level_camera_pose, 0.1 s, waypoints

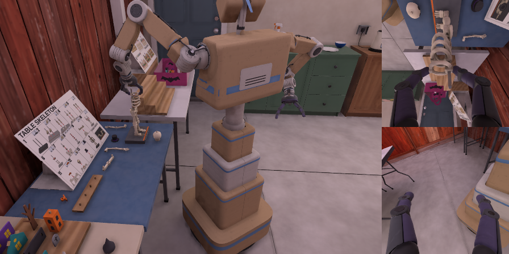R 574 718 1282, -16 51 -85, -91 26 33, 126, tips 0 -74 146, 0 74 147. L -333 583 1316, 1 87 49, -100 1 1, 43, tips 0 21 146, 0 -38 146. Base. Camera 881, 0 53 85, 100 1 0
R644680571484551415409526533126t500500500i500500500 L417646579501587549400501501043t500500500i500500500 B500500500

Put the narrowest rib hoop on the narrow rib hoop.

R644680570 L417648579501587549400501501028t500483494i500528493
